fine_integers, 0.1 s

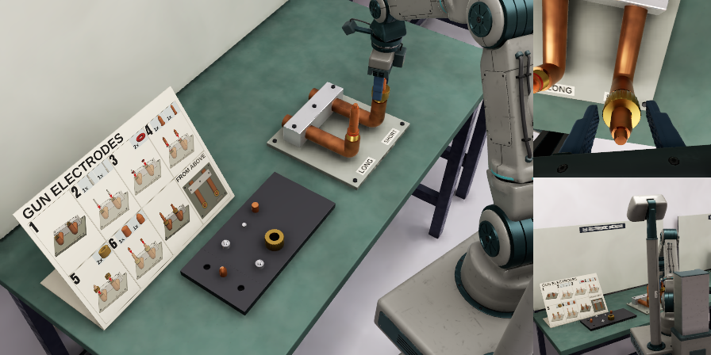R 554 -126 971, -1 0 -100, 56 -83 -1, 52. Camera -264 745 1979, 55 -37 -75, -58 -82 -3
55375,-12567,97143,-30033,-9142,212,5207

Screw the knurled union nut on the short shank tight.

55332,-12562,97121,-26773,-16381,168,5207
